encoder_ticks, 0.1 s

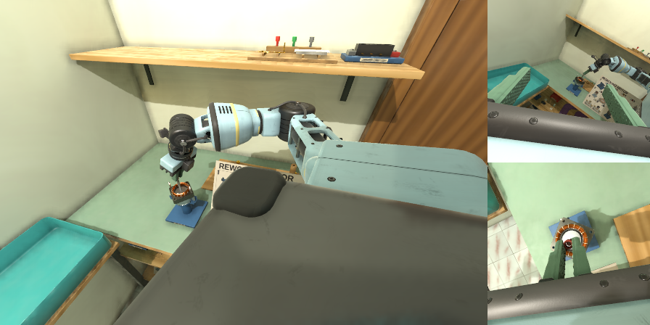R joints 91 67 -82 109 -110 72 42, 505 -356 213, 38 2 -92, 5 -100 0, 12. L joints 3 42 64 137 -56 75 -7, 274 349 470, 62 -78 -7, -75 -62 21, 110. Torso joints 497. Base. Head -61 39. Camera 82 -75 633, 38 -68 -63, -87 -49 0
3086,2806,1114,3291,800,2866,2525,12,2083,2530,2779,3610,1410,2904,1966,110,497,0,0,2048,1355,2489

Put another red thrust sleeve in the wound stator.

3079,2805,1112,3290,794,2859,2527,6,2083,2530,2779,3610,1410,2904,1966,110,497,0,0,2048,1355,2489
